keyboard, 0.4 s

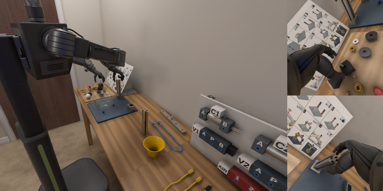R -209 418 1151, -1 100 -1, 84 1 54, 50, tips 13 8 105, 20 70 105, 5 71 105, -9 33 56, -18 33 50. L -430 501 1334, 0 100 0, -100 0 -5, 60, tips 13 -3 105, 20 -76 106, 5 -76 106, -8 -34 55, -18 -33 50. Base. Camera 590, 1 44 90, 100 -2 0

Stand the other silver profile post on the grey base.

R> d21 r33 s41 e2
